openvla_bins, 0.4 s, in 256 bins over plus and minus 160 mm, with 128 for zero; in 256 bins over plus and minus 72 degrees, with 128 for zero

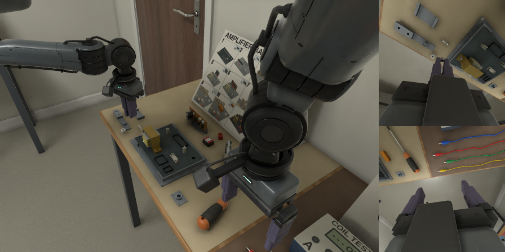R 100 147 454, 0 78 63, 55 53 -65, 94. L -194 -45 910, -1 77 63, 84 35 -42, 8. Base. Camera 630, 0 -78 -63

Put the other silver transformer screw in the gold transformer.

128 128 128 128 128 128 255 146 130 106 128 109 112 22 128 128 128
